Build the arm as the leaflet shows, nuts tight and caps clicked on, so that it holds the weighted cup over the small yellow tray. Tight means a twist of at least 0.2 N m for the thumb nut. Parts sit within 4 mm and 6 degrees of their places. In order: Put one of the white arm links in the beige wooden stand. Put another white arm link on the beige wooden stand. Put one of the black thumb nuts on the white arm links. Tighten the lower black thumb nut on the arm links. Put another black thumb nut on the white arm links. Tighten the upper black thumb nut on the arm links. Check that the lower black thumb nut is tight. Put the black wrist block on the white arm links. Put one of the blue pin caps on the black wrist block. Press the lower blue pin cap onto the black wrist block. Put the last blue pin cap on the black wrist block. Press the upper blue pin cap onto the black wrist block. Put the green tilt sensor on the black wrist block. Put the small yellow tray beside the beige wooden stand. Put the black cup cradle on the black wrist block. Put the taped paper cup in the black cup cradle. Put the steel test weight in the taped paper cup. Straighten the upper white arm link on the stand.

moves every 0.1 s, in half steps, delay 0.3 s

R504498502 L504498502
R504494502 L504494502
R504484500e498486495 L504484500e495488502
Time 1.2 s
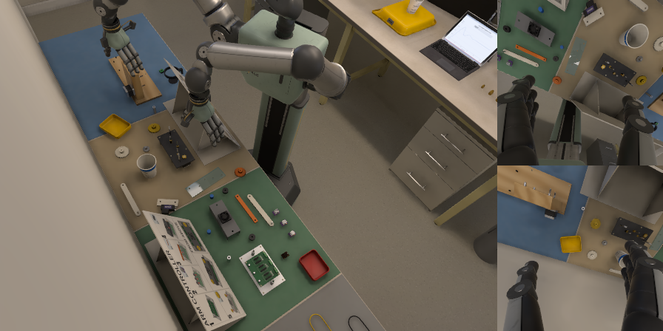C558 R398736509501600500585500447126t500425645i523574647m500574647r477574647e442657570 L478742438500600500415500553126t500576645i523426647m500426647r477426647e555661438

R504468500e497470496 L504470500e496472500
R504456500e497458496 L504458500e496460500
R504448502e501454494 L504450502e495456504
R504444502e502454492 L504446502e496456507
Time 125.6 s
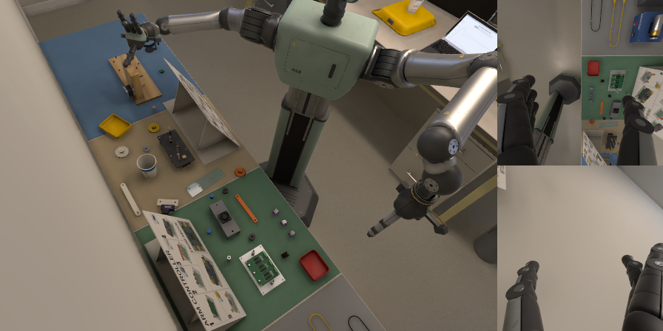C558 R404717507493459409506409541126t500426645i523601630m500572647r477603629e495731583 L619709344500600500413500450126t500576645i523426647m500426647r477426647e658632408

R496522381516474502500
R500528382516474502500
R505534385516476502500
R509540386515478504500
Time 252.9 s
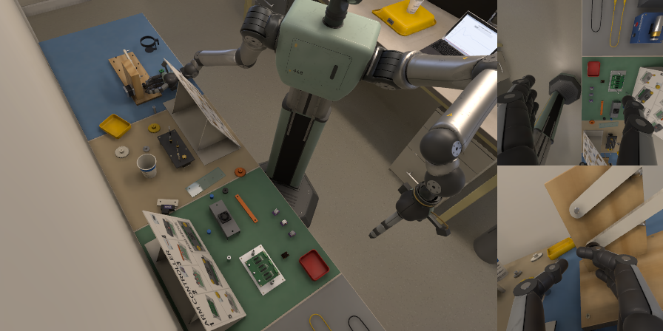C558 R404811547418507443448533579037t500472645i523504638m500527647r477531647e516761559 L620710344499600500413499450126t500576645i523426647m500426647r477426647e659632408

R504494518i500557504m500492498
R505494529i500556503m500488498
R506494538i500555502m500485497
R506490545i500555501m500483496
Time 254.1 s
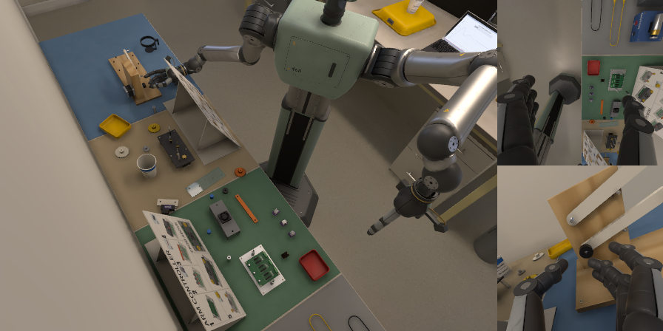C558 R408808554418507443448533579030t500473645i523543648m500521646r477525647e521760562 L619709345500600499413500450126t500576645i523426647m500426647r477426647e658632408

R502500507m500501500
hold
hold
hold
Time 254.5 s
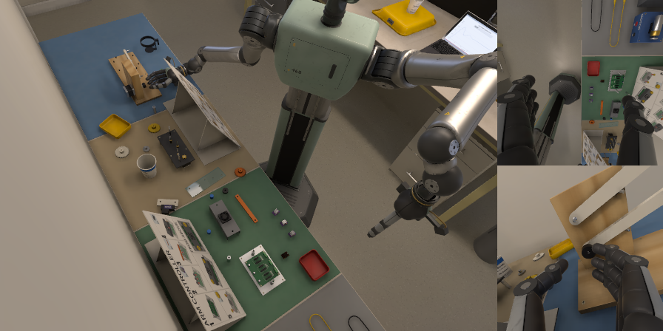C558 R408808553418507443448533579034t500473645i523526647m500525646r477525647e521760561 L619709344500600500413500450126t500576645i523426647m500426647r477426647e658632408

hold
R509478515501498506500t500499500i500501500m500502500r500502500
R515454529501494511500
R510424533504488521500
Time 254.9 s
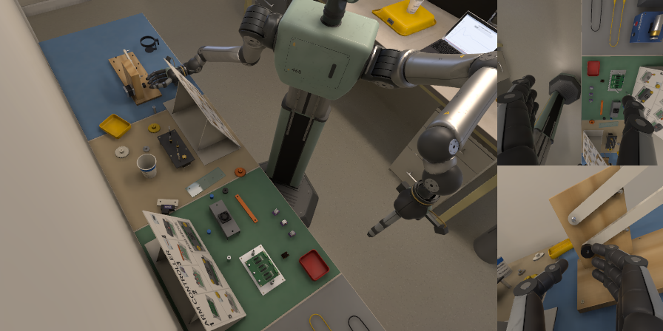C558 R408808553418507443448533579035t500473645i523526647m500525646r477525647e521760562 L619709344500600500413500450126t500576645i523426647m500426647r477426647e658632408

R501400528508482529500
R489388514513476533500
R481386498517470531500
R470398470520462523500
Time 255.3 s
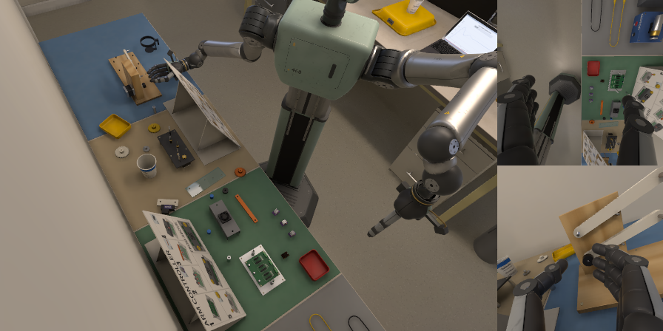C558 R410802557420503441444529578037t500472645i523526647m500527646r477527647e522756566 L619709344500600500413500450126t500576645i523426647m500426647r477426647e658632408

R466414443523456516500
R466438416524452508500
R470462398523452500500
R475478388520454493500
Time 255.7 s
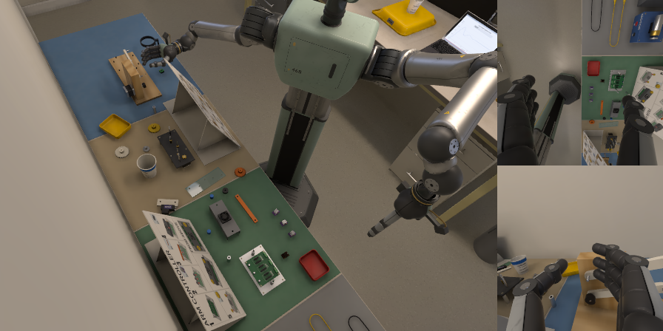C558 R406776556436495423423504564038t500472645i523527647m500527646r477527647e514745578 L619709344500600500413500450126t500576645i523426647m500426647r477426647e658632408

R482490383519456489500
R490500381515458487500
R497502379513460487500
R505506385509462489500
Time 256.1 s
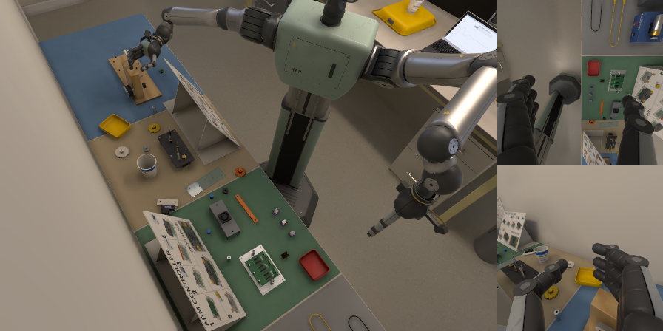C558 R400767535467509406406495533038t500472645i523527647m500527646r477527647e493730583 L619709344500600500413500450126t500576645i523426647m500426647r477426647e658632408

R512508386507464490500
R517512387506466492500
R522514383503466492500
R528514385502468494500
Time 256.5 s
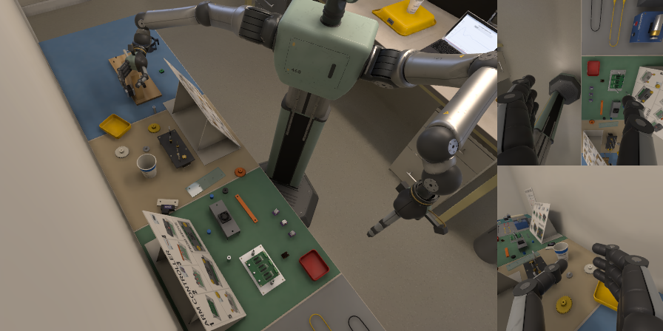C558 R399768509498519402400502502038t500472645i523527647m500527646r477527647e472722574 L619709344500600500413500450126t500576645i523426647m500426647r477426647e658632408

R534516387502468497500
R540516389501468498500
R545518393500470500500
R550520402498474503500
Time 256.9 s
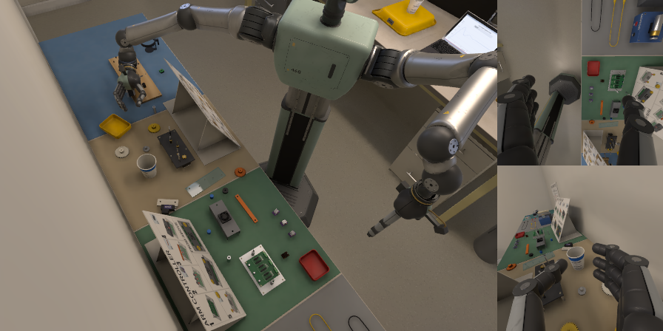C558 R404772483524521405403508477038t500472645i523527647m500527646r477527647e456718559 L619709344500600499413500450126t500576645i523426647m500426647r477426647e659632408

R554518410498476506500
R556518417497476508500
R557518423497476510500
R559520427497476510500
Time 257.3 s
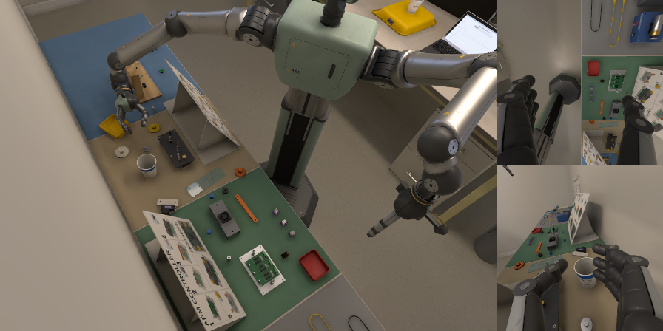C558 R412776462543520412410509458038t500472645i523527647m500527646r477527647e447716545 L619709344500600500413500450126t500576645i523426647m500426647r477426647e659632408

R565522426496476512500
R569524427495474516500
R582524427495470519500
R592526427494468524500
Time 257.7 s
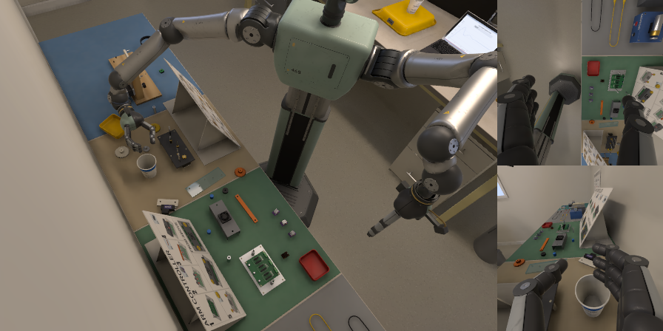C558 R425780443559521422420501440038t500472645i523527647m500527646r477527647e444716534 L619709344500600499413500450126t500576645i523426647m500426647r477426647e659632408

R598528432494464528500
R600528438494462531500
R606526445493458535500
R611528454492456540500
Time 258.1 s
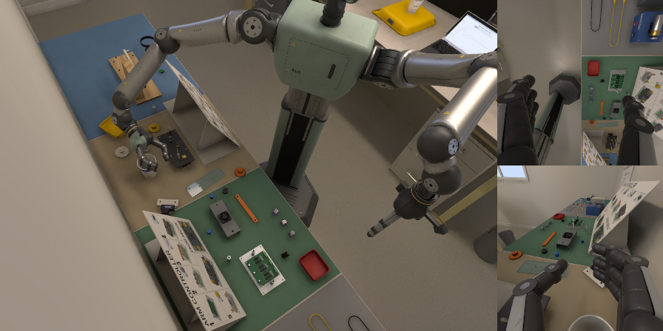C558 R440785428570525434433490426038t500472645i523527647m500527646r477527647e441717520 L619709344500600499413500450126t500576645i523426647m500426647r477426647e659632409

R615528462493450545500
R615528472492446550500
R611524484491442554500e508472420
R606522496490438555500e511466417
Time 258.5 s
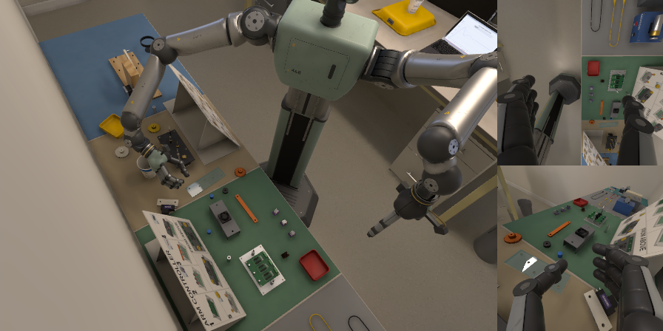C558 R461792416579540454462473411038t500472645i523527647m500527646r477527647e441715504 L619709344500600500413500450126t500576645i523426647m500426647r477426647e659632409

R591514507490438555500e516470424
R576508516490438555500
R563498523488436554500
R552492527486436555500e524462430
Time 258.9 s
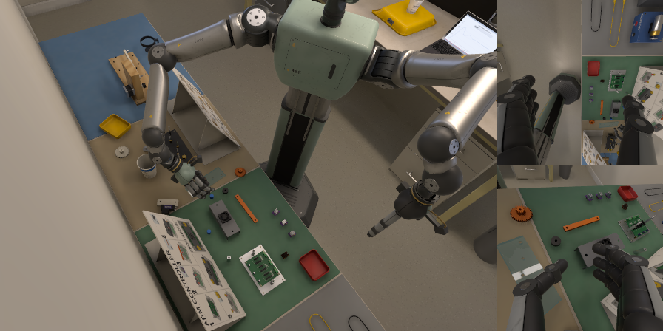C558 R485799411572567483514462409038t500472645i523527647m500527646r477527647e442710488 L619709344500600500413500450126t500576645i523426647m500426647r477426647e659632409

R538486529484436553500e526456434
R527484534484436551500e529460436
R520506530486442545500
R512540524488454536500
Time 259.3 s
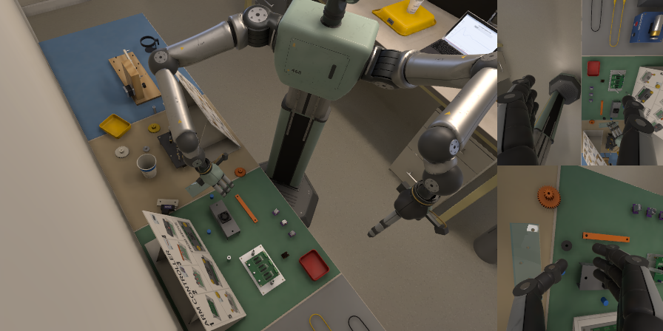C558 R501801416537593504573474436038t500472645i523527647m500527646r477527647e446703475 L619709344500600500413500450126t500576645i523426647m500426647r477426647e659632409

R505558516491474521500
R501560508497490508500
R498538503
hold
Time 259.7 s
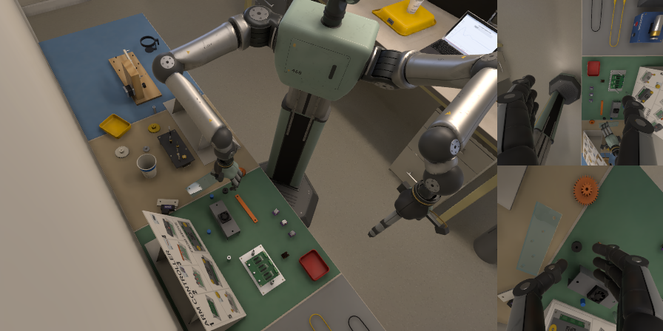C558 R505804421503600502597497475038t500472645i523527647m500527646r477527647e452699463 L619709344500600500413499450126t500576645i523426647m500426647r477426647e659632409

R500500503
hold
hold
hold
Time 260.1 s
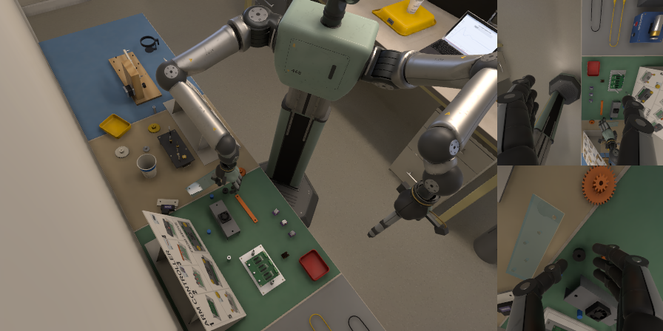C558 R505812422500600500598500479038t500472645i523527647m500527646r477527647e454704462 L619709344500600500413500450126t500576645i523426647m500426647r477426647e659632409

R500498500
R498498499
R497498500
hold
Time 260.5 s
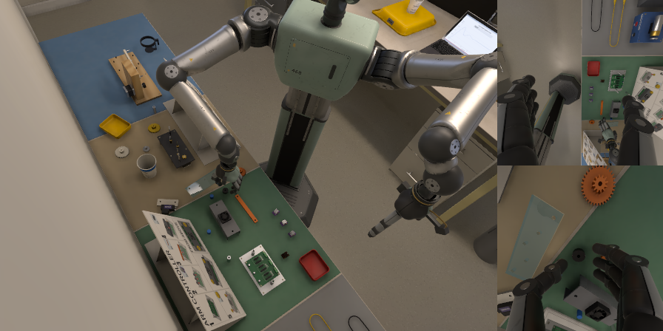C558 R505812422500600500598500479038t500472645i523527647m500527646r477527647e454704462 L619709344500600500413499450126t500576645i523426647m500426647r477426647e659632409

hold
R498506499
R498514496
R500522497
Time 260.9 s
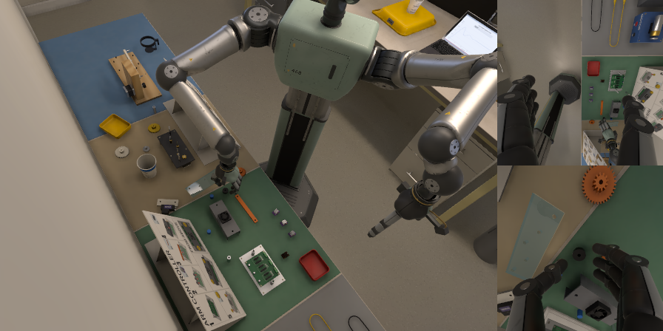C558 R504812422500600500598500479038t500472645i523527647m500527646r477527647e454704462 L619709344500600500413500450126t500576645i523426647m500426647r477426647e659632409

R500526500
R499526502
R499524502
R500518503
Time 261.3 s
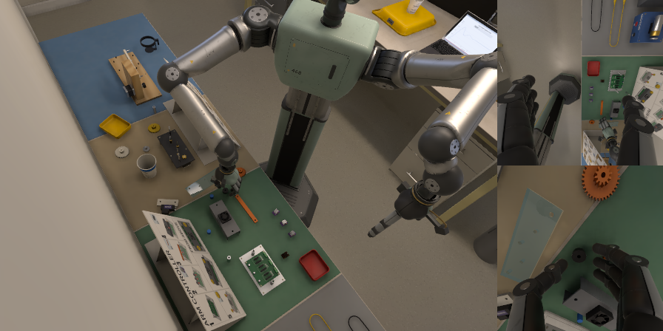C558 R504816421500600500598500479038t500472645i523527647m500527646r477527647e455705461 L619709344500600500413500450126t500576645i523426647m500426647r477426647e659632409

R500512503
R502506501
hold
hold
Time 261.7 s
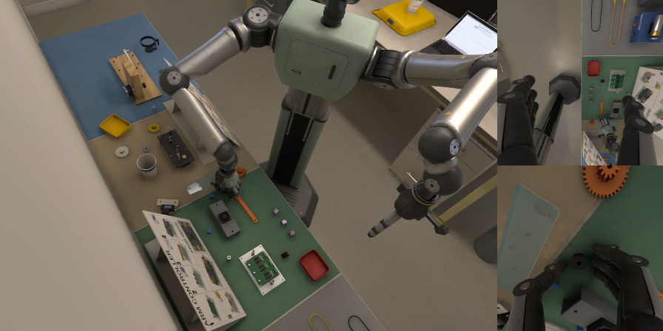C558 R504821421500600500598500479038t500472645i523527647m500527646r477527647e456709461 L619709344500600500413500450126t500576645i523426647m500426647r477426647e659632409

Rt500502500i500498500m500499500r500498500
Rt500505500i500495500m500495500r500495500
Rt500509500i500492500m500492500r500491500
Rt500511500i500489500m500489500r500489500
Rt500505500i500496500m500496500r500496500
Rt500506498i500497499m500497499r500497499
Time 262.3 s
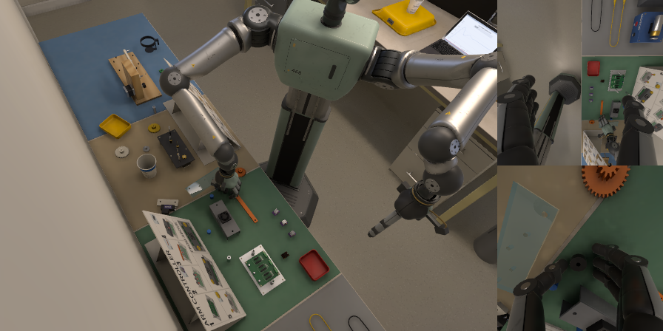C558 R504821421500600500598500479035t500473645i523525647m500526646r477526647e456709461 L619709344500600500413499450126t500576645i523426647m500426647r477426647e659632409

Rt500509496i500497498m500495498r500497498
Rt500512495i500495498m500493498r500495498
Rt500510496
Rt500509497m500491497r500497499
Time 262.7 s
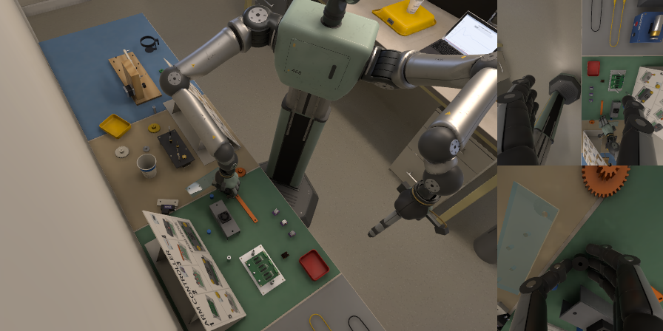C558 R504821421500600500598500479022t500480645i523518646m500520647r477518646e456709461 L619709344500600500413500450126t500576645i523426647m500426647r477426647e659632409

Ri500498500r500498500
Rm500489497
hold
R499496502
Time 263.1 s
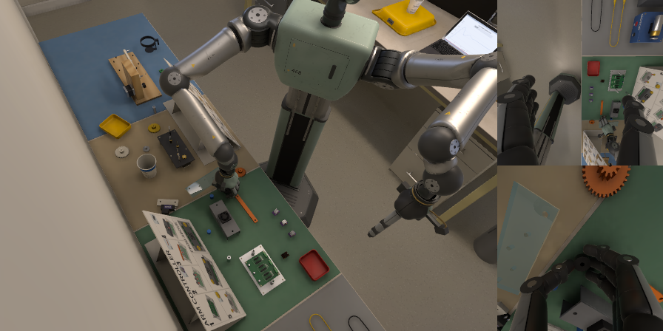C558 R504821421500600500598500479019t500484643i523513645m500521647r477514645e456709461 L619709344500600500413500450126t500576645i523426647m500426647r477426647e659632409

R500480503
R499460502498502499500
R487440497499510492500e475460519
R470428490501522483500t500507498i500499500m500487496r500499500e464456538
R443440479502540468500
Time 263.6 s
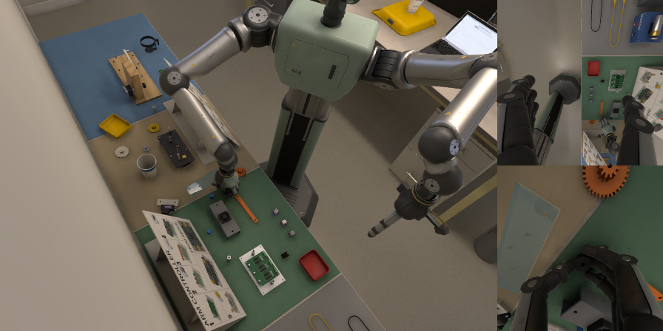C558 R504820421500600500598500479019t500485643i523512645m500521647r477513645e456708461 L619709344500600500413500450126t500576645i523426647m500426647r477426647e659632409

R421460472500554454500
R405468472499562446500
R401468474500564444500
R395464479500564442500
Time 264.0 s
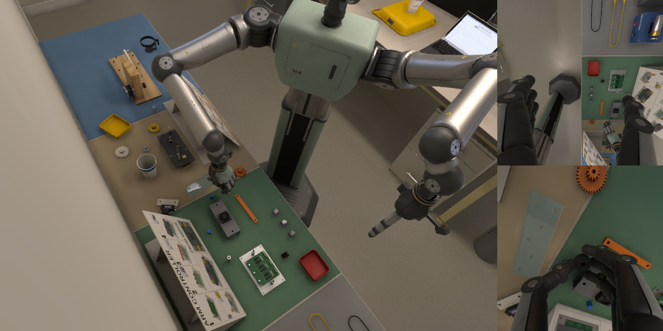C558 R500808419509600499594491468019t500485643i523512645m500521647r477512645e448701470 L619709344500600500413499450126t500576645i523426647m500426647r477426647e659632409

R394464487498562443500
R391462497497562445500
R390462506497560445500
R385462515497558448500
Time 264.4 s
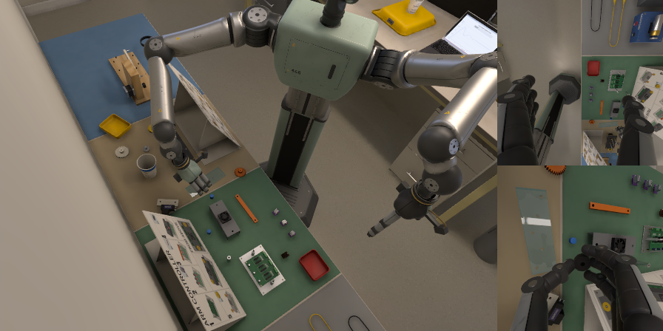C558 R478800412548586485553457427019t500484644i523511645m500521647r477512645e440702491 L619709344500600500413500450126t500576645i523426647m500426647r477426647e659632409

R386464523498554450500
R390468534498550453500
R396470543499546456500i500499500m500486496r500499500
R400470552499542462500
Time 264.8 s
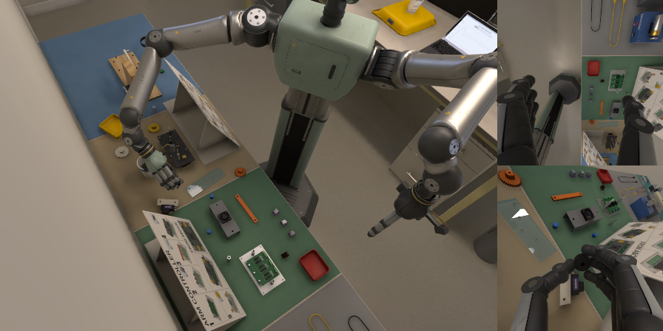C558 R454791411566562457496446416019t500484644i523511645m500521647r477512645e438706504 L619709344500600500413500450126t500576645i523426647m500426647r477426647e659632409

R404470560498540466500
R409472566498538470500e507516553
R411474576498536473500
R419474582497534478500
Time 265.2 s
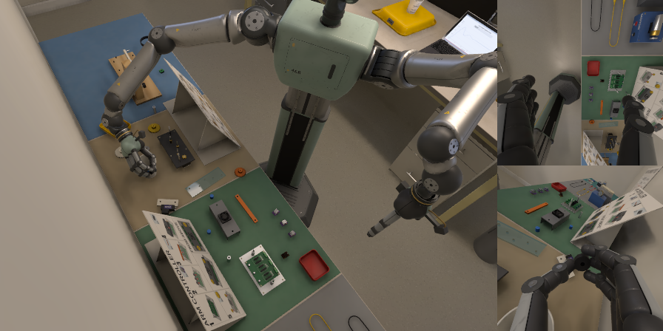C558 R429784420563540434451454426019t500484644i523511645m500521647r477511645e439710514 L619709344500600500413500450126t500576645i523426647m500426647r477426647e659632409

R423476587496534482500
R433476587494530488500
R442476589496528492500
R449474589495526496500
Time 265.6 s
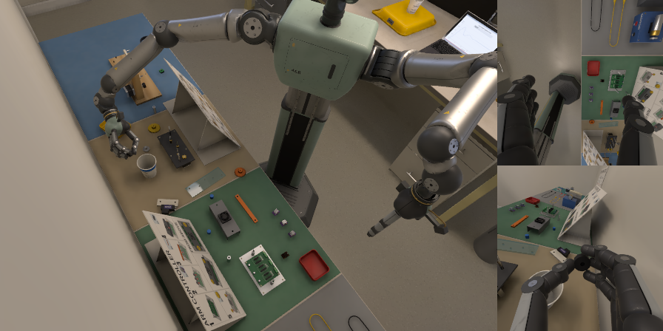C558 R409778435550528418425466443019t500484644i523510645m500521647r477511645e441713527 L619709344500600500413500450126t500576645i523426647m500426647r477426647e659632409

R456474587493524500500
R460476588493524502500e519508537
R466474593491526505500
R471472594490526510500
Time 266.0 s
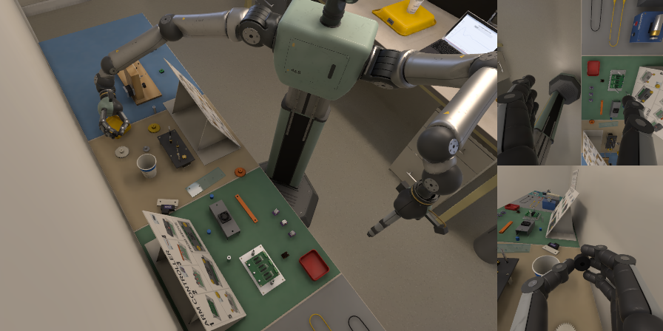C558 R394773454533523408413470461019t500484644i523510645m500521647r477511645e444714538 L619709344500600500413500450126t500576645i523426647m500426647r477426647e659632409

R475470602490526513500
R479466605488528516500t500508498m500485495r500499500
R486468610485530519500
R494468616483532522500
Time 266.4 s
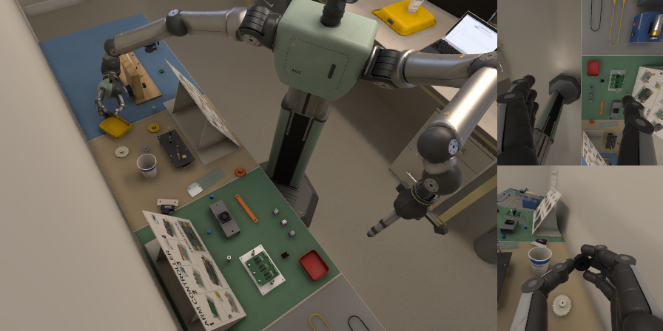C558 R385769474513518403408465481019t500484644i523510645m500521647r477511645e450717549 L619709344500600500413500450126t500576645i523426647m500426647r477426647e659632408

R502468618480534525500
R511472617482534527500
R522478618482536527500t500510497i500499500r500499500
R532486616482536527500
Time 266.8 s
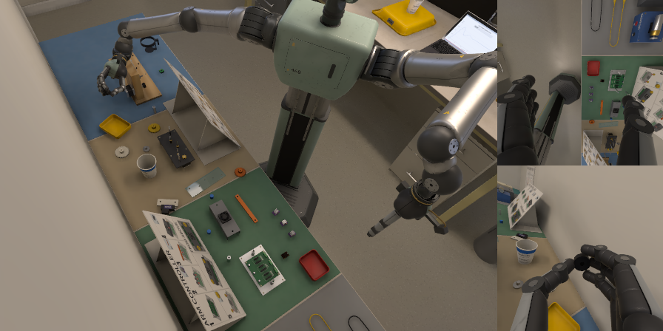C558 R381762498489509401412452505019t500484645i523510645m500520647r477510645e462723564 L619709344500600500413500450126t500576645i523426647m500426647r477426647e659632408

R544502610483536525500
R554518607486536522500
R561536598491536515500
R564550584495534509500
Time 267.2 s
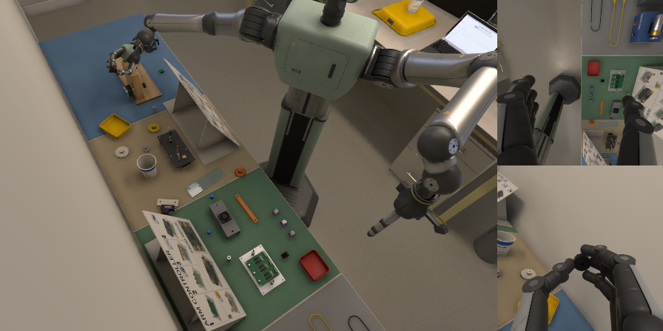C558 R383758520466495406426440530019t500484645i523510645m500520647r477510645e484734575 L619709344500600500413500450126t500576645i523426647m500426647r477426647e658632408

R564568574502532504500
R560580564507530498500
R555588553512530491500
R550594543514528488500t500508497m500485495
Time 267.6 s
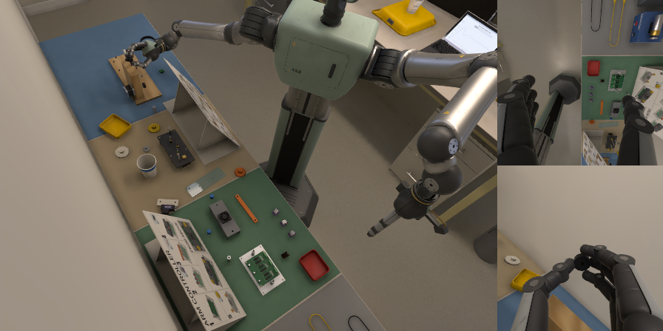C558 R394763543444482419446434552019t500484645i523509645m500520647r477509645e507746576 L619709344500600500413500450126t500576645i523426647m500426647r477426647e658632408

R538590532515526487500
R523580520514522488500
R502548504509514492500
R486516492
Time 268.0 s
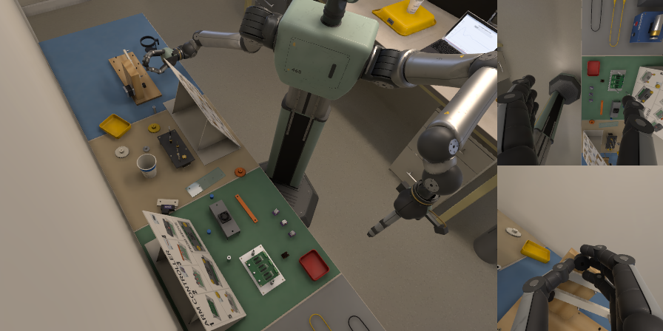C558 R407784557425490435458431559019t500484645i523509645m500520647r477509645e524752572 L619709344500600500413500450126t500576645i523426647m500426647r477426647e658632408

R486500492
hold
hold
hold
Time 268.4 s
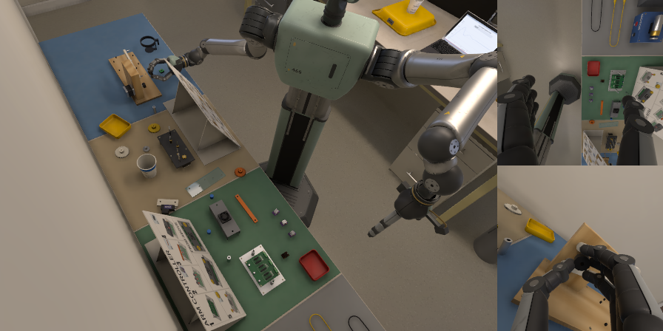C558 R409795558418499443460429559019t500484645i523509645m500520647r477509645e528755568 L619709344500600500413500450126t500576645i523426647m500426647r477426647e658632408

hold
hold
R494500495499502502500
R486500489498504503500
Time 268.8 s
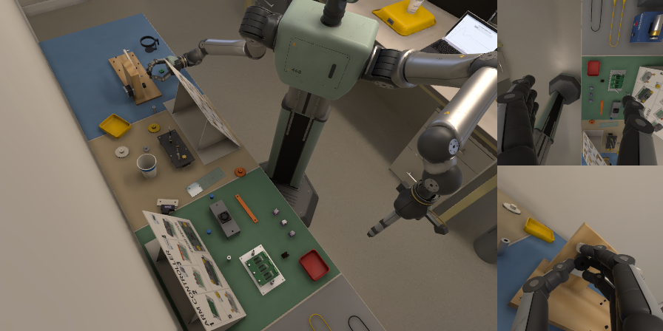C558 R408795558418500443460429558019t500484645i523509645m500520647r477509645e527755568 L619709344500600500413500450126t500576645i523426647m500426647r477426647e658632408

R483500487498504503500
R486498489498504503500
R492498494
hold
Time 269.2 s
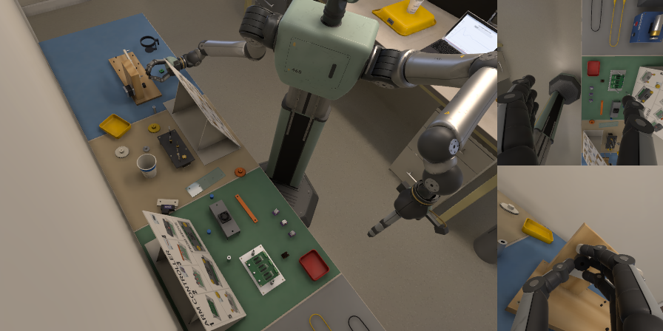C558 R406795557417498444462430560019t500484645i523509645m500520647r477509645e527757566 L619709344500600500413500450126t500576645i523426647m500426647r477426647e658632408

hold
hold
R502500501
hold
